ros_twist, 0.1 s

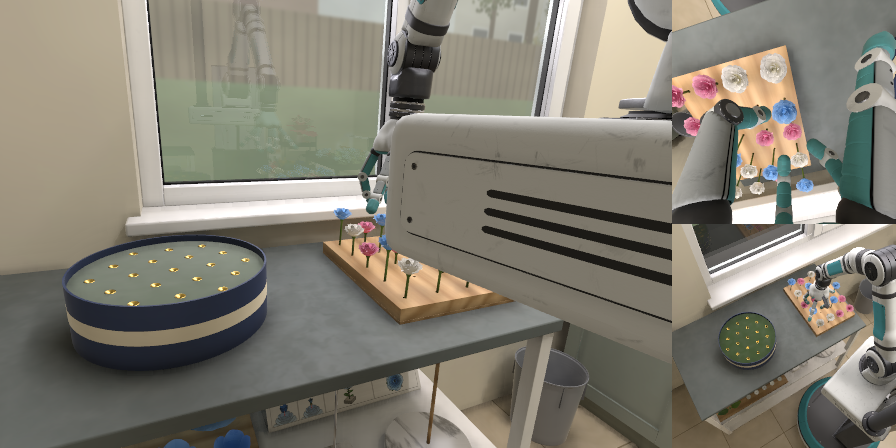R 496 -151 189, 4 3 -100, 99 12 4, 60, tips 0 -38 147, 111 -36 131, 22 31 146, -22 31 146, -111 -36 131. Base. Camera 8 370 347, 76 -59 -28, -61 -79 3

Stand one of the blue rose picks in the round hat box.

twist: {linear: {x: -0.001, y: 0.003, z: -0.036}, angular: {x: 0.00, y: 0.00, z: -0.35}}
gripper: {position: 0.060}
thumb: {thumb_x: 0.000, thumb_y: 0.000, thumb_z: 0.000}
index: {index_x: 0.000, index_y: 0.000, index_z: 0.000}
middle: {middle_x: 0.000, middle_y: 0.000, middle_z: 0.000}
ring: {ring_x: 0.000, ring_y: 0.000, ring_z: 0.000}
little: {little_x: 0.000, little_y: 0.000, little_z: 0.000}
cmd_vel: {linear: {x: 0.000, y: 0.000}, angular: {z: 0.00}}
